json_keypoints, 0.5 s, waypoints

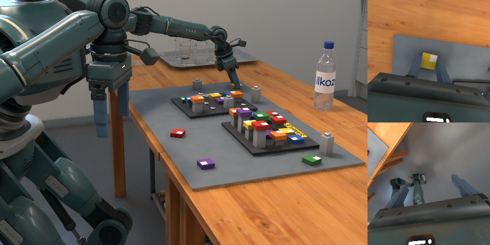R 355 -324 974, 0 0 -100, 0 -100 0, 110. L 482 692 766, 34 16 -93, 41 -91 0, 35. Base. Camera 678 -1183 1308, -20 92 -35, 98 21 0
{"right": {"points": [354.9, -324.1, 1093.7, 354.9, -259.1, 973.7, 354.9, -389.1, 973.7]}, "left": {"points": [440.9, 672.9, 877.6, 493.3, 666.2, 766.3, 470.4, 716.8, 766.4]}, "base": [0.0, 0.0, 0.000]}

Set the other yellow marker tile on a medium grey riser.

{"left": {"points": [440.0, 646.3, 930.4, 489.1, 633.5, 819.1, 478.4, 679.7, 819.2]}, "base": [0.1, 0.1, 0.000]}
